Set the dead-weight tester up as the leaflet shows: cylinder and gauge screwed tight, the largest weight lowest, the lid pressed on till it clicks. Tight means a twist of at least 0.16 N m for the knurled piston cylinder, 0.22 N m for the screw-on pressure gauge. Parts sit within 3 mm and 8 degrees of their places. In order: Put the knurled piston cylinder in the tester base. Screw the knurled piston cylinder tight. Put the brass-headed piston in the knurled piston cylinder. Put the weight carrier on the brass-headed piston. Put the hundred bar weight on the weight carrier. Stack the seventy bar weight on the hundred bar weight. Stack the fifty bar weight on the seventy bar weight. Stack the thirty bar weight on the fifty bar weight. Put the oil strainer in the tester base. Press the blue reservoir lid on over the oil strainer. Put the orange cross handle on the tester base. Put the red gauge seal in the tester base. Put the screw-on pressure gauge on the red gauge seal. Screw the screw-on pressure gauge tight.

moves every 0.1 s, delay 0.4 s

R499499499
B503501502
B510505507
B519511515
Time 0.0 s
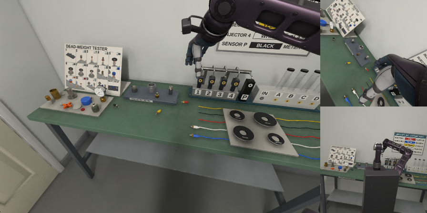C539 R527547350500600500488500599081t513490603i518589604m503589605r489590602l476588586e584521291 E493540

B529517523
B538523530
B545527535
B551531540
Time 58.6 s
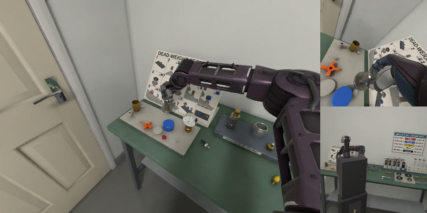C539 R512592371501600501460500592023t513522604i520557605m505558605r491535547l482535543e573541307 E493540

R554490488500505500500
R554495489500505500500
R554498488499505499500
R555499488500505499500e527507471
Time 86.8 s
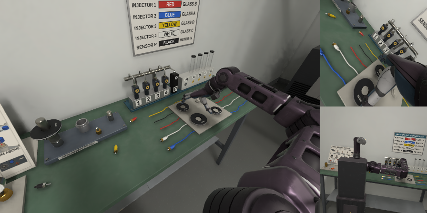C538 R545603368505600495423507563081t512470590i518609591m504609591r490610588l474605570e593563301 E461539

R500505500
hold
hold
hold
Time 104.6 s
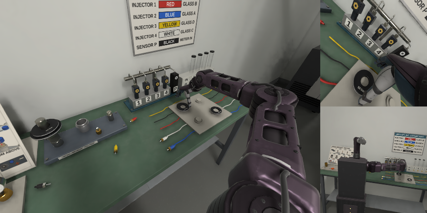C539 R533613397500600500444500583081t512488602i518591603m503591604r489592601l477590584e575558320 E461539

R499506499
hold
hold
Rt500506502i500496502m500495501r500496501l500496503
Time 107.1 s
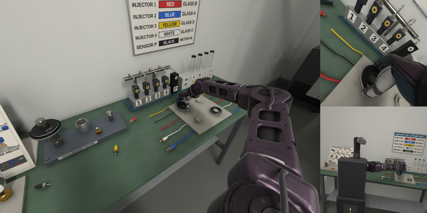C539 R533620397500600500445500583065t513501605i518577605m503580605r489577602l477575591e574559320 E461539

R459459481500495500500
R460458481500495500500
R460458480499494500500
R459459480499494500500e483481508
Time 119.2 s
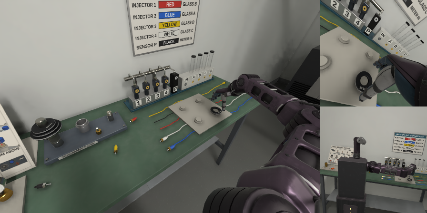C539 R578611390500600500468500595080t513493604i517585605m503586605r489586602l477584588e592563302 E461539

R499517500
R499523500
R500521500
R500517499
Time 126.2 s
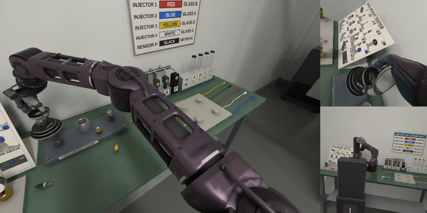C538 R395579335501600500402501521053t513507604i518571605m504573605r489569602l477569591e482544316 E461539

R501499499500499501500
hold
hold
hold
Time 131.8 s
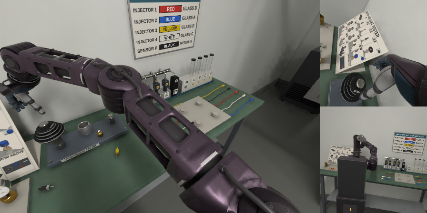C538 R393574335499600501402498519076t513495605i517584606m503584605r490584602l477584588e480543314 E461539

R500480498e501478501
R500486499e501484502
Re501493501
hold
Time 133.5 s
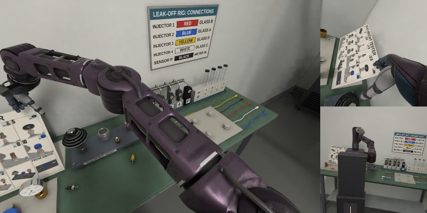C538 R393575335498600501402498519076t513495605i517584606m503584605r490584602l477584588e478542314 E461539

B526522556
B520516544
B513510528
hold
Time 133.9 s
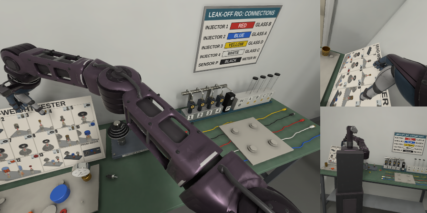C539 R393576335499600501402499519076t513495605i517584606m503584605r490584602l477584588e480542314 E461539

hold
hold
hold
hold
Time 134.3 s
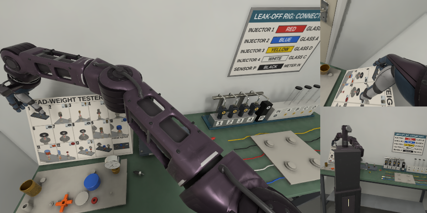C539 R394576335499600501402499519076t513495605i517584606m503584605r490584602l477584588e482542314 E461539

hold
hold
hold
hold
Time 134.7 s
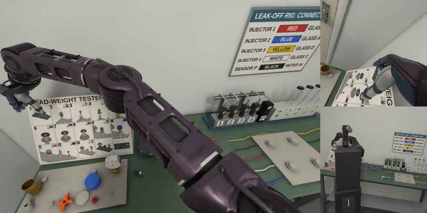C538 R393575335499600501402498519076t513495605i517584606m503584605r490584602l477584588e479542314 E461539

hold
hold
E511508
E535525
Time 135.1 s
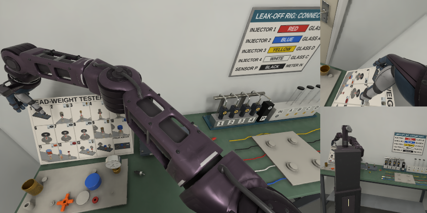C538 R393575335499600501402499519076t513495605i517584606m503584605r490584602l477584588e480542314 E461539

E566548
E589564
E592567
E572552
hold
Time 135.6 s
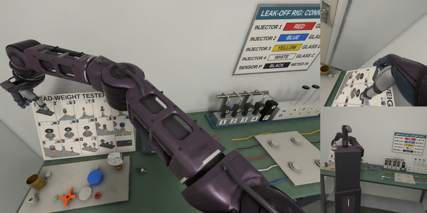C540 R398575340499600501403499523076t513495605i517584606m503584605r490584602l477584588e483541315 E464540

hold
hold
hold
hold
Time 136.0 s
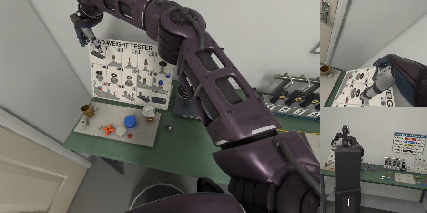C555 R443570372499600502417499555076t513495605i517584606m503584605r490584602l477584588e515536319 E484555

hold
hold
hold
Rt500499500i501502500m501501500r500494500l500499501
Rt500497499i502504499m501503500r500470494l501483504
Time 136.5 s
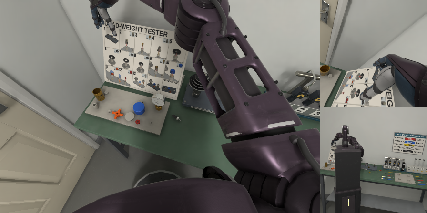C558 R452569376499600502420499561076t513495605i517584606m503584605r490584602l477584588e520535318 E488558

Rt500496499i502504499m502505500r501454475l505459496
Rt500496499i502503499r502460461l506452473
Rm501503500r501481462l503470461
Rr501495478l501490470
Rl500500485
Rl500500495
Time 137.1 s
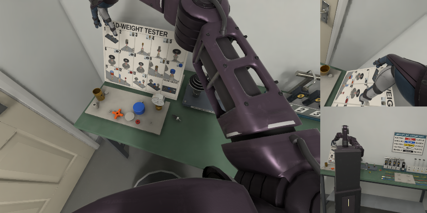C558 R452569376499600502420499561081t513492604i519587605m504588605r490544587l480552589e520535318 E488558

R496506495500499500500t500511501i500488501m500488500r500500498l501501497
R490517490500497500500
R483529485500495500500t500513501i500489500m500489500
R478538481500493500500t500503501i500502500m501500500
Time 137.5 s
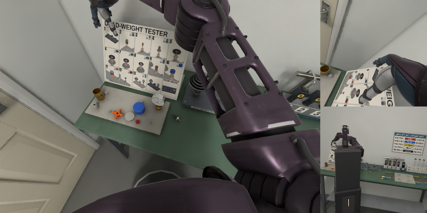C558 R452569376499600502420498561081t513490603i520588605m505590605r492533557l482532552e520535318 E488558

R476542477500492500500t500510500i499498500m500496499r500500499l500500499
R477543475500492499500t500502500i500499500m500499500r500501500l500499500
R478542474500492499500t500509500i500494500m500494500r500500499l500500499e493521499
R477543474499492500500t500498499i500499499m500498500r500500501l500500501e490520497
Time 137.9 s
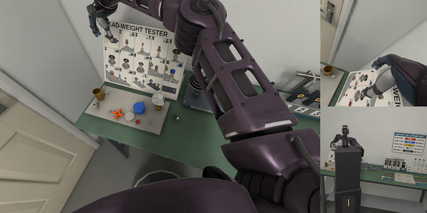C558 R448576372499600501418499557061t513502605i520575606m505577606r492533555l482533550e520538319 E488558

R477543474499492500500t500503500m500497500r500500501l500501500e487522497
R478543475500493500500t500496500i500501500m500501500l500500501e487530495
R479542477500493500500t500497500m500501500
R480538479500493500500m500501500
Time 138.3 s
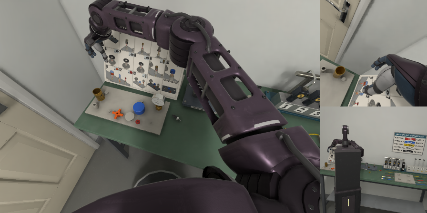C558 R439593363500600501412499548053t513509605i520573606m505574605r492534555l482533549e518547319 E488558

R483532483500493500500
R487523486500493500500
R492514490500494500500
R496507495
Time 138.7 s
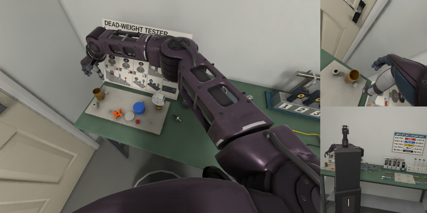C558 R431610354500600500408500539056t513506605i520574606m505574605r492534556l482533550e513557318 E488558

R498503498
R499501499
hold
hold
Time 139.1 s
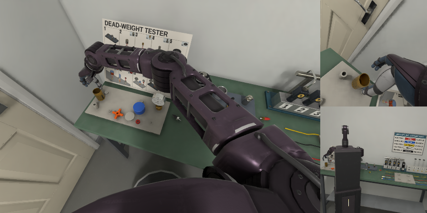C558 R426618350500600500405500530057t512505605i520574606m505574605r492534556l482533550e507564314 E488558

hold
R501510500
R501521501
R501525501
R500520501
R499511500
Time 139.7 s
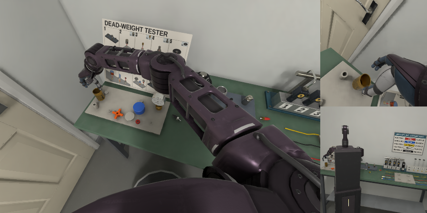C558 R426619350500600500405500530057t512505605i520574606m505574605r492534556l482533550e507565314 E488558

hold
hold
Rt500505500i500496500m500494500
Rt500511500i500490500m500488500
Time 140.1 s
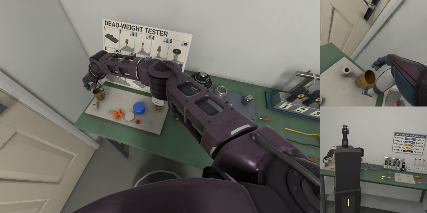C558 R426627350500600500405500530057t512505605i520574606m505574605r492534556l482533550e505570312 E488558

Ri500490500m500488500
Rt500510500i500489500m500489500
Rt500505500i500494500m500495500
Rt500500499i500498499m500499499
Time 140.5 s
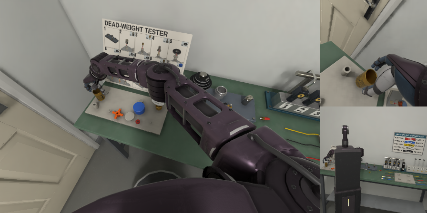C558 R426628351500600500405500530055t513506605i520573606m505573605r492534556l482533550e504570311 E488558

Rt501506499i500497499m500498499r500500499l500500499
Rt501513497i499495498m500495498r500500497l501500498
Rt501516497i499493499m500494498
Rl501500498
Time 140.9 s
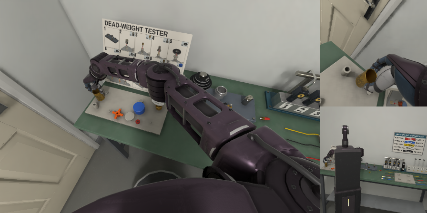C558 R426628351500600500405500530035t512514605i520562606m505561606r492534556l482533550e504570311 E488558

Rt501515497i499491499m500492498r500500498l501500498
Rr500500498
Rr500500498l500500498
hold
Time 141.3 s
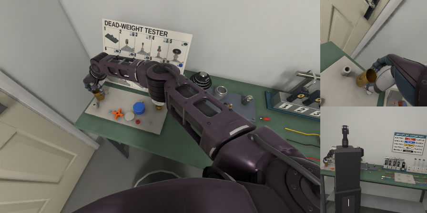C558 R426628351500600500405500530033t513516604i520562605m505561605r492534553l483533549e504570311 E488558

Rr500500498l500500498
hold
R501498499
R501496498r500501498l500501498
R501493499
R501489499
R507480499
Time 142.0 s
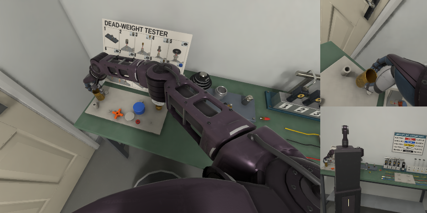C558 R426628351500600500405500530033t512516604i520562606m506560605r492533550l482533545e504570311 E488558

R517467498500501500500t502515497r499501499l500501500e529477518
R529460499500502500500e541469522
R538458500500503500500e547470520
R543459500499503500500e549473516
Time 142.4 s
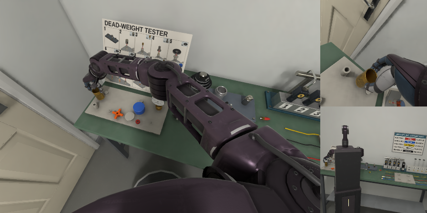C558 R427626350500600500405500530033t512516604i520562606m506560605r492534548l482534543e505569312 E488558

R544459500499503500500e549474511
R543458499499503500500
R542457498500504500500
R542457498500504499500
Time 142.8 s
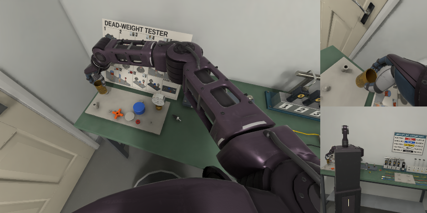C558 R436612350500600501405500533033t513515604i520562606m506560605r491535547l482535543e519559319 E488558

R543457499499503499500
R546461500499503499500
R551467500499504500500e547481490
R555477499500505500500
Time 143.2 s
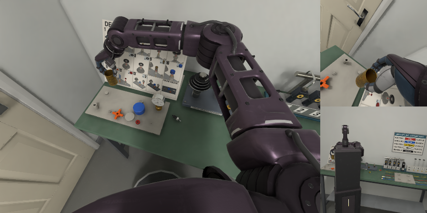C558 R453597350500600501407499537033t513515604i520562606m506560605r491535547l482535543e538550323 E488558

R557486498500505500500
R559494499499506499500
R560498500499506499500
R560500500499506499500
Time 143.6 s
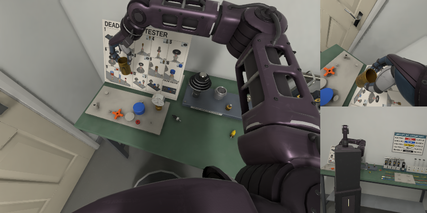C558 R471582351500600501409500542033t513515604i520562606m506560605r491535547l482535543e555542320 E488558

R560501499500505500500e546504472
R559501498500505500500
R558500498500506499500t500515497r500501499
R557500498499506499500
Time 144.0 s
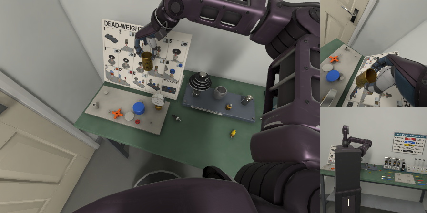C558 R493578351500600501413500549033t513515604i520562606m506560605r491535547l482535543e574541314 E488558

R557499500500506499500
R557499500500505500500
R558500501500506500500
R558502501499506499500
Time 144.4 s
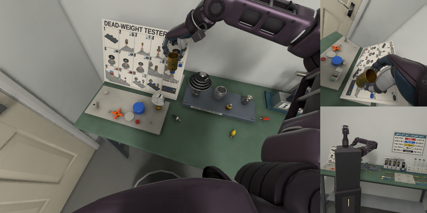C558 R517579350500600501416500555033t513515604i520562606m506560605r491535547l482535543e591543302 E488558

R558503501500506499500
R555509501500506499500
R550520500500506500500
R541533500500506500500
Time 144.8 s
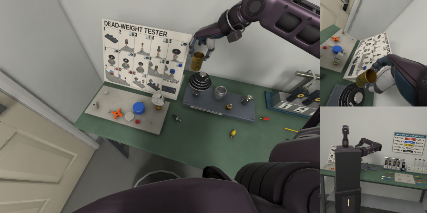C558 R539579351500600501421499561033t512515604i520561606m506560605r491536547l482535543e602546290 E488558

R533544499500505499500
R525547499500505499500
R519546499500504499500
R514540499500503500500
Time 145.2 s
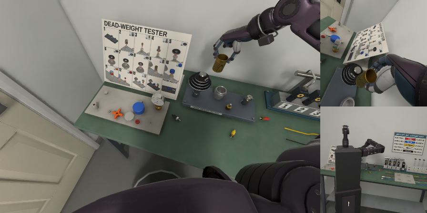C558 R561583351500600500426500567033t512515604i520561606m506560605r491536547l482535543e608549279 E488558

R510535498500502500500
R505525499
R501513499
R499504500
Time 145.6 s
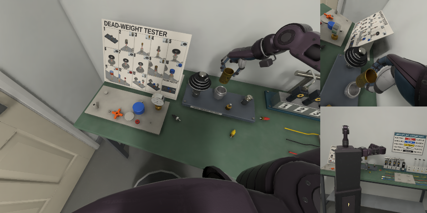C558 R572600351500600500431500572033t512515604i520561606m506560605r491536547l482535543e611552274 E488558

hold
hold
hold
hold
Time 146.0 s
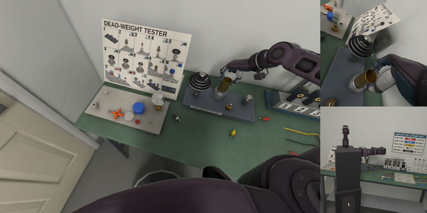C558 R575611351500600500432500573033t512515604i520561606m506560605r491536547l482535543e611554274 E488558

hold
R498500500
hold
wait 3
R499500501
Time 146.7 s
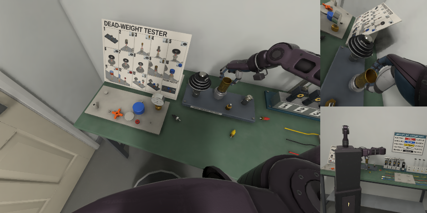C558 R575611351500600500432500573033t512515604i520561606m506560605r491536547l482535543e611554274 E488558

R500502502500501501500
R500504501
R500505500t502515497m499493498
R499505500
R499505500
R499506500
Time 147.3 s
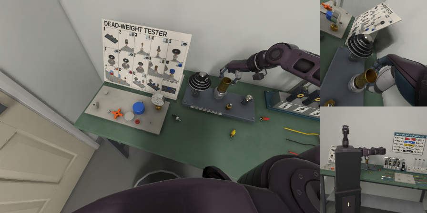C558 R575612352499600500432500574033t512515604i520561606m506560605r491536547l482535543e611554274 E488558

R499506500
R498506500
R498506500
R498506499
